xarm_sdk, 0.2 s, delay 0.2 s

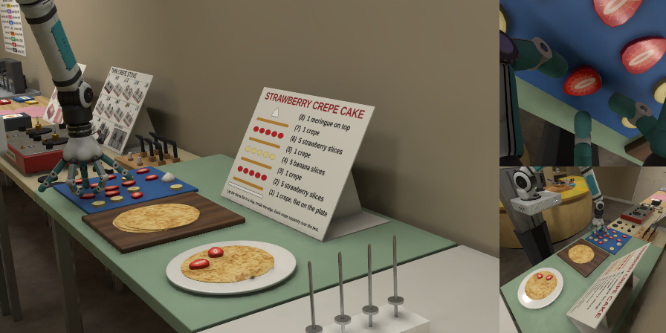R 497 267 28, 0 -1 -100, -41 -91 1, 52, tips 0 -34 134, 113 -37 129, 20 27 135, -20 28 135, -113 -37 129. Base. Camera -313 -1355 544, 62 74 -26, 75 -65 -6
arm.set_servo_cartesian([496.5, 266.7, 28.0, 179.4, -0.3, -24.0])
arm.set_gripper_position(278)
arm.move_thumb(0.0, -33.9, 134.4)
arm.move_index(113.1, -36.8, 128.7)
arm.move_middle(19.7, 27.1, 134.7)
arm.move_ring(-20.0, 27.6, 135.1)
arm.move_little(-113.2, -36.9, 128.8)
base.move(0.0, 0.0, 0.0)

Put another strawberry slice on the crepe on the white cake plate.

arm.set_servo_cartesian([496.6, 268.2, 26.6, 180.1, 0.1, -24.3])
arm.move_thumb(0.0, -34.0, 134.4)
arm.move_index(113.0, -36.7, 128.8)
arm.move_middle(19.9, 27.3, 134.8)
arm.move_ring(-19.6, 27.5, 134.4)
arm.move_little(-113.5, -36.4, 128.4)
